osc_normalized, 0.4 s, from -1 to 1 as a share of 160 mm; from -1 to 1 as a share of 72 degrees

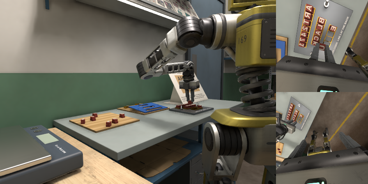R 382 -129 374, 0 0 -100, 0 -100 0, 110. L 444 109 75, 14 -13 -98, -68 -74 0, 19. Base. Camera -623 392 227, 99 4 -9, 4 -100 -2

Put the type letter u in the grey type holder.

[0.000, 0.000, 0.000, 0.000, 0.000, 0.000, -1.00, 0.082, -0.278, -0.024, -0.003, -0.008, -0.064, 0.82, 0.000, 0.000, 0.000]
